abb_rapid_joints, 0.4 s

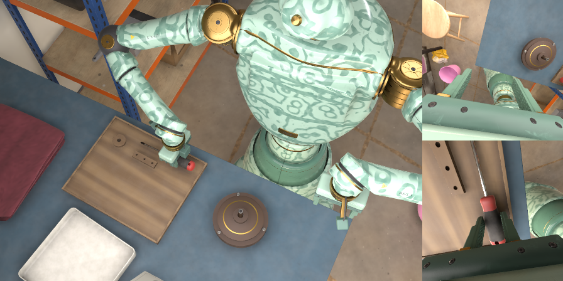R joints 62 70 -95 127 79 -81 4, 302 -300 36, 0 0 -100, -99 11 0, 32. L joints 103 48 -82 125 143 -122 -61, 373 185 313, 0 0 -100, 0 -100 0, 80. Torso joints 364. Base. Camera 855 114 1545, -39 -20 -90, -40 92 -4
T_ROB_R: MoveAbsJ [61.5,69.9,-95.4,126.9,79.4,-81.0,3.8], vmax, fine, tool0;
T_ROB_R: g_MoveTo 32.1;
T_ROB_L: MoveAbsJ [102.7,48.4,-82.1,124.6,143.3,-121.6,-60.7], vmax, fine, tool0;
T_ROB_L: g_MoveTo 79.5;
Set_torso [363.6];
Set_base [0.0,0.0,0.0];

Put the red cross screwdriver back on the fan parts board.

T_ROB_R: MoveAbsJ [61.2,69.7,-95.5,126.5,79.0,-80.7,3.7], vmax, fine, tool0;
T_ROB_R: g_MoveTo 22.4;
Set_base [0.2,0.0,0.0];
